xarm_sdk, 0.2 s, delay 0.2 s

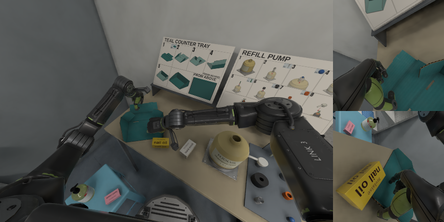R 457 113 821, 53 3 -85, -20 98 -9, 52, tips 15 1 124, 15 92 126, 7 43 74, -10 40 66, -21 39 59. L 587 245 863, -12 0 -99, -99 1 12, 24, tips 16 -16 107, 18 -66 104, 6 -44 74, -10 -40 66, -22 -39 60. Base. Head 8 45. Camera 99 9 1339, 70 10 -71, 14 -99 0
right.set_servo_cartesian([456.7, 113.0, 820.7, -173.8, 31.4, -165.3])
right.set_gripper_position(457)
right.move_thumb(15.1, 1.2, 124.4)
right.move_index(15.1, 92.4, 125.6)
right.move_middle(6.6, 43.3, 74.3)
right.move_ring(-9.9, 40.2, 66.1)
right.move_little(-21.2, 39.0, 59.4)
left.set_servo_cartesian([587.2, 245.2, 863.0, 173.2, 0.2, -90.7])
left.set_gripper_position(209)
left.move_thumb(16.1, -16.1, 106.9)
left.move_index(18.2, -65.7, 104.3)
left.move_middle(6.1, -43.5, 74.1)
left.move_ring(-9.8, -40.2, 66.3)
left.move_little(-21.6, -39.0, 59.8)
base.move(0.0, 0.0, 0.0)
head.move(7.9, 45.1)

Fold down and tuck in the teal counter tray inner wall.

right.set_servo_cartesian([456.7, 110.0, 803.8, -170.1, 30.2, -164.0])
right.set_gripper_position(503)
right.move_thumb(14.7, 1.3, 124.7)
right.move_index(23.1, 103.5, 123.6)
right.move_middle(6.6, 43.3, 74.4)
right.move_ring(-9.9, 40.2, 66.3)
right.move_little(-20.9, 39.0, 59.4)
left.set_servo_cartesian([591.2, 248.4, 873.0, 173.3, 0.2, -93.4])
left.set_gripper_position(260)
left.move_thumb(16.0, -16.1, 106.6)
left.move_index(15.8, -77.3, 107.4)
left.move_middle(6.1, -43.6, 74.2)
left.move_ring(-10.1, -40.3, 66.6)
left.move_little(-21.4, -39.1, 59.9)
base.move(0.2, 0.1, 0.0)
head.move(7.8, 45.0)
